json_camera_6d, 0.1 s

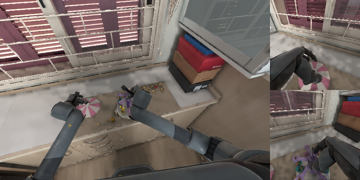R -34 32 688, -53 38 76, 46 -62 63, 14, tips 17 24 124, 25 65 125, 6 44 75, -13 40 67. L -331 64 710, 38 12 92, 84 37 -40, 29, tips 17 -15 124, 26 -77 125, 6 -44 74, -13 -40 67. Base. Camera 731, 0 -63 -78
{"right": {"position": [-0.034, 0.032, 0.688], "rotation": [-0.712, -0.685, -0.155, 0.463, -0.624, 0.629], "gripper": 0.014, "thumb": [0.017, 0.024, 0.124], "index": [0.025, 0.065, 0.125], "middle": [0.006, 0.044, 0.075], "ring": [-0.013, 0.040, 0.067]}, "left": {"position": [-0.331, 0.064, 0.710], "rotation": [0.389, -0.920, -0.037, 0.839, 0.371, -0.397], "gripper": 0.029, "thumb": [0.017, -0.015, 0.124], "index": [0.026, -0.077, 0.125], "middle": [0.006, -0.044, 0.074], "ring": [-0.013, -0.040, 0.067]}, "base": [0.000, 0.000, 0.000]}

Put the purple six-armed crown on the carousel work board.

{"right": {"position": [-0.034, 0.027, 0.683], "rotation": [-0.712, -0.685, -0.155, 0.463, -0.624, 0.630], "gripper": 0.000, "thumb": [0.017, 0.034, 0.122], "index": [0.024, 0.056, 0.122], "middle": [0.006, 0.044, 0.072], "ring": [-0.013, 0.040, 0.064]}, "left": {"position": [-0.331, 0.064, 0.710], "rotation": [0.389, -0.920, -0.037, 0.840, 0.371, -0.397], "gripper": 0.029, "thumb": [0.017, -0.016, 0.124], "index": [0.026, -0.077, 0.125], "middle": [0.006, -0.044, 0.075], "ring": [-0.013, -0.040, 0.066]}, "base": [0.000, 0.000, 0.000]}
